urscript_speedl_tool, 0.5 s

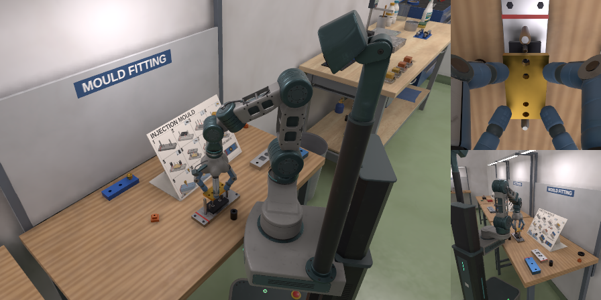R -42 859 938, 1 100 1, -7 -1 100, 59, tips 0 -39 157, 39 0 157, 0 39 157, -39 0 157. Base. Camera 1819, 0 59 81, 100 1 0

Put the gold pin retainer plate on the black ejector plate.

speedl(in_tool([0.001, -0.001, 0.022, 0.00, 0.00, 0.00]), a=5)
rq_move(184)
set_thumb([0.000, 0.000, 0.000])
set_index([0.000, 0.000, 0.000])
set_middle([0.000, 0.000, 0.000])
set_ring([0.000, 0.000, 0.000])
set_base([0.000, 0.000, 0.000])
